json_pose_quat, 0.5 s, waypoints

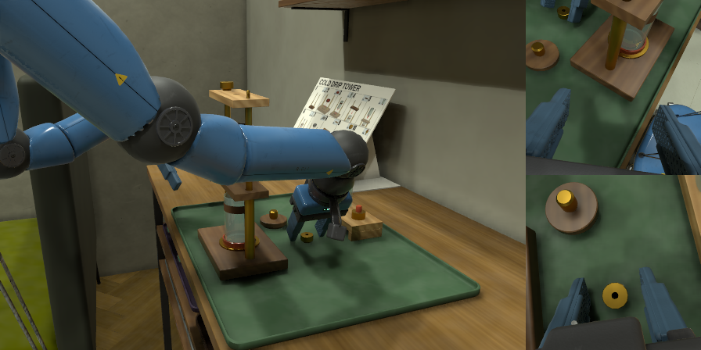R 614 77 27, 0 57 -82, 100 -1 0, 50. L 426 226 111, 30 -68 -67, -92 -40 0, 80. Base. Camera 264 -647 378, 32 90 -29, 94 -34 0
{"right": {"position": [0.614, 0.077, 0.027], "rotation": [0.213, -0.676, -0.673, -0.213], "gripper": 0.050}, "left": {"position": [0.426, 0.226, 0.111], "rotation": [0.222, 0.765, -0.500, 0.340], "gripper": 0.080}, "base": [0.000, 0.000, 0.000]}

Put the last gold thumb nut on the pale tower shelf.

{"right": {"rotation": [0.212, -0.676, -0.673, -0.213], "gripper": 0.000}, "left": {"position": [0.426, 0.227, 0.111]}}
